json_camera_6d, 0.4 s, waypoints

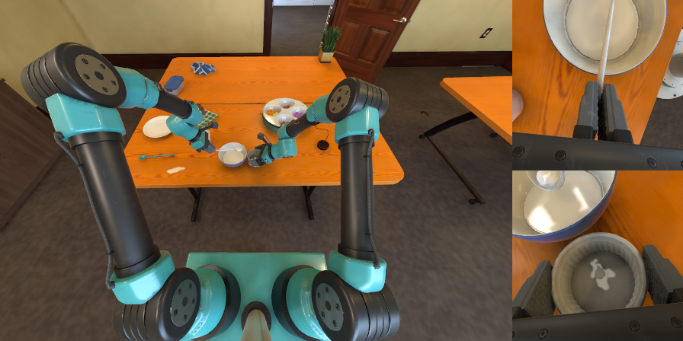R -4 -76 915, -78 12 62, 31 -78 54, 89. L -219 -104 845, 46 46 76, 14 81 -57, 6. Camera 750, 0 -57 -82
{"right": {"position": [-0.004, -0.076, 0.915], "rotation": [-0.549, -0.611, -0.570, 0.311, -0.782, 0.539], "gripper": 0.089}, "left": {"position": [-0.219, -0.104, 0.845], "rotation": [0.877, -0.366, -0.311, 0.137, 0.811, -0.570], "gripper": 0.006}}

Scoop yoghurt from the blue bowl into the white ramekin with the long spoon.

{"right": {"position": [-0.003, -0.076, 0.915], "rotation": [-0.549, -0.611, -0.570, 0.311, -0.782, 0.539], "gripper": 0.079}, "left": {"position": [-0.177, -0.105, 0.844], "rotation": [0.886, -0.359, -0.292, 0.140, 0.809, -0.571], "gripper": 0.000}}
